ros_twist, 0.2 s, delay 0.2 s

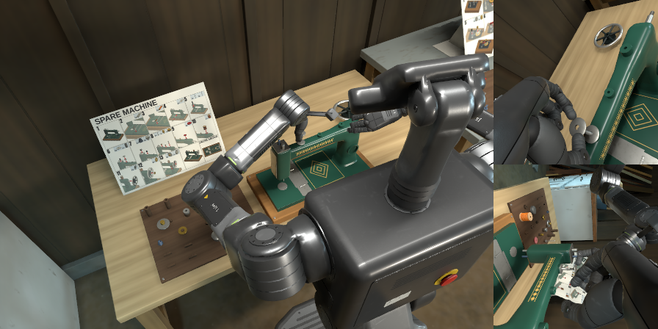R 400 -213 280, 66 32 -68, -27 94 19, 10, tips 15 29 124, 15 64 125, 6 43 75, -10 40 66, -22 39 59. L 473 -73 251, 2 -1 -100, -82 57 -3, 10, tips 16 -28 108, 18 -63 108, 6 -45 64, -10 -42 57, -22 -42 52. Base. Camera -245 318 1036, 64 -18 -75, -36 -93 -8

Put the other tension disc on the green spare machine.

right_twist: {linear: {x: 0.000, y: 0.000, z: 0.000}, angular: {x: 0.00, y: 0.00, z: 0.00}}
right_gripper: {position: 0.010}
right_thumb: {thumb_x: 0.000, thumb_y: 0.000, thumb_z: 0.000}
right_index: {index_x: 0.000, index_y: 0.000, index_z: 0.000}
right_middle: {middle_x: 0.000, middle_y: 0.000, middle_z: 0.000}
right_ring: {ring_x: 0.000, ring_y: 0.000, ring_z: 0.000}
right_little: {little_x: 0.000, little_y: 0.000, little_z: 0.000}
left_twist: {linear: {x: 0.002, y: 0.002, z: -0.006}, angular: {x: 0.00, y: 0.00, z: 0.00}}
left_gripper: {position: 0.000}
left_thumb: {thumb_x: 0.000, thumb_y: 0.000, thumb_z: 0.000}
left_index: {index_x: 0.000, index_y: 0.000, index_z: 0.000}
left_middle: {middle_x: 0.000, middle_y: 0.000, middle_z: 0.000}
left_ring: {ring_x: 0.000, ring_y: 0.000, ring_z: 0.000}
left_little: {little_x: 0.000, little_y: 0.000, little_z: 0.000}
cmd_vel: {linear: {x: 0.000, y: 0.000}, angular: {z: 0.00}}
